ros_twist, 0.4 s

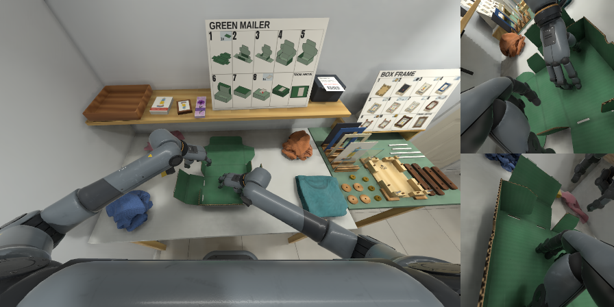R 427 -4 16, 3 2 -100, 49 87 3, 96, tips 17 -13 122, 29 104 124, 6 106 124, -18 108 121. L 499 144 134, 16 15 -98, -30 95 10, 46, tips 16 -4 122, 27 -89 124, 6 -44 75, -13 -40 66. Base. Head 0 53. Camera 122 -1 715, 60 0 -80, 0 -100 0

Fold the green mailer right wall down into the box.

right_twist: {linear: {x: 0.000, y: 0.000, z: 0.000}, angular: {x: 0.00, y: 0.00, z: 0.00}}
right_gripper: {position: 0.096}
right_thumb: {thumb_x: 0.000, thumb_y: 0.000, thumb_z: 0.000}
right_index: {index_x: 0.000, index_y: 0.000, index_z: 0.000}
right_middle: {middle_x: 0.000, middle_y: 0.000, middle_z: 0.000}
right_ring: {ring_x: 0.000, ring_y: 0.000, ring_z: 0.000}
left_twist: {linear: {x: 0.062, y: -0.011, z: -0.008}, angular: {x: 0.12, y: -0.08, z: -0.63}}
left_gripper: {position: 0.048}
left_thumb: {thumb_x: 0.002, thumb_y: 0.003, thumb_z: 0.001}
left_index: {index_x: 0.000, index_y: -0.003, index_z: 0.002}
left_middle: {middle_x: 0.000, middle_y: 0.000, middle_z: 0.000}
left_ring: {ring_x: 0.000, ring_y: 0.000, ring_z: 0.000}
cmd_vel: {linear: {x: 0.000, y: 0.000}, angular: {z: 0.000}}
head: {pan: 0.00, tilt: 0.00}
